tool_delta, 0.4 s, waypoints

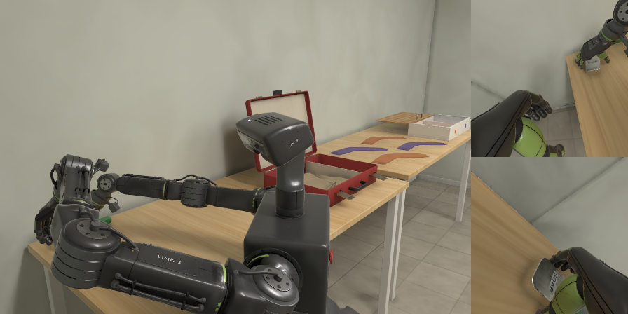R -531 605 1171, -14 97 22, -82 1 -57, 92, tips 15 -7 124, 21 100 125, 4 100 125, -13 101 122, -28 99 105. L -435 448 885, 9 99 7, 92 -6 -39, 56, tips 15 -11 124, 21 -82 125, 4 -82 125, -13 -83 121, -28 -85 109. Base. Camera 628, -1 26 96, 100 2 0

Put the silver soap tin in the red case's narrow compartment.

R500501499500500500489t500506500i500495500m500495500r500495500l500495502 L500500500500500500499t500501500i500500500m500500500l500500500 B500500500
